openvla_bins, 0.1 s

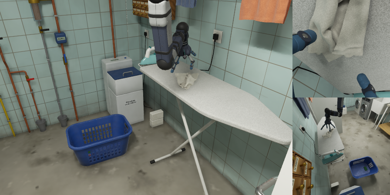R 247 -215 1407, 15 73 66, -68 -41 61, 94, tips 0 -58 147, 114 0 129, 0 51 147, -114 0 129. Base. Camera 1466, -2 -88 -47

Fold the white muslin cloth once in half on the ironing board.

128 128 131 125 121 124 130 128 129 128 128 128 128 128 125 128 128 128 128 128 128 128
